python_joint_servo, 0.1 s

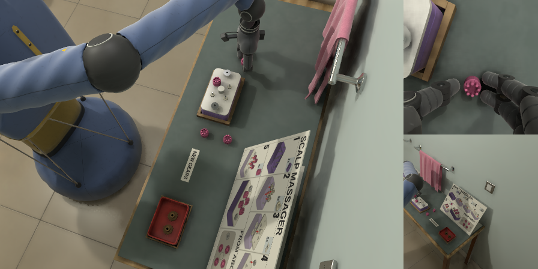R joints 112 -23 -109 67 -72 30 61, 680 424 34, -1 0 -100, -50 86 0, 32, tips 0 -28 177, 15 27 178, -15 27 178. Torso joints 478. Camera 942 -239 1114, -23 30 -93, 87 48 -5
arm.servo_j([1.957, -0.403, -1.908, 1.164, -1.256, 0.521, 1.060])
arm.gripper.move(0.032)
arm.move_thumb(0.000, -0.028, 0.177)
arm.move_index(0.015, 0.027, 0.178)
arm.move_middle(-0.015, 0.027, 0.178)
torso.move(0.478)

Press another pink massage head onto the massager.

arm.gripper.move(0.022)
arm.move_thumb(0.000, -0.023, 0.177)
arm.move_index(0.015, 0.021, 0.178)
arm.move_middle(-0.015, 0.022, 0.178)
